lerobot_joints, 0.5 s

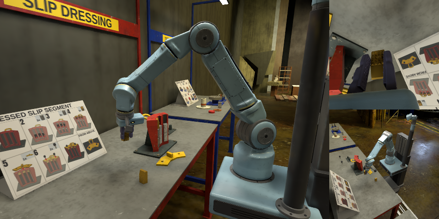R joints -36 29 -14 103 -19 48 48, 545 190 160, 20 -12 -97, 54 84 1, 25. Torso joints 478. Base. Camera 66 818 440, 41 -88 -22, -91 -42 0
{"j1.pos": -36.2, "j2.pos": 28.6, "j3.pos": -14.5, "j4.pos": 103.0, "j5.pos": -19.2, "j6.pos": 48.2, "j7.pos": 48.4, "grip.pos": 35, "t1.pos": 478.3, "forward.pos": 0.0, "left.pos": 0.0, "turn_left.pos": 0.0}

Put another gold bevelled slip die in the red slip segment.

{"j1.pos": -16.6, "j2.pos": 16.0, "j3.pos": -8.2, "j4.pos": 112.2, "j5.pos": -16.0, "j6.pos": 45.5, "j7.pos": 13.2, "grip.pos": 0, "t1.pos": 478.4, "forward.pos": 0.0, "left.pos": 0.1, "turn_left.pos": 0.0}
